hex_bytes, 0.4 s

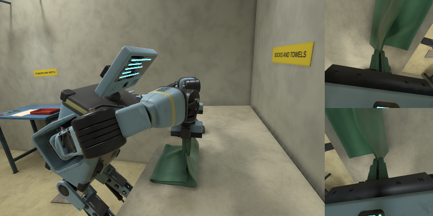R 63 341 549, -4 100 1, 97 4 -25, 3. L 125 340 795, -4 100 1, -97 -4 25, 3. Base. Camera 1326, -3 28 96, 100 9 0

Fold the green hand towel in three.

7F0446A318607FE7FFF6480EBD9A317A87F9801F59800800800
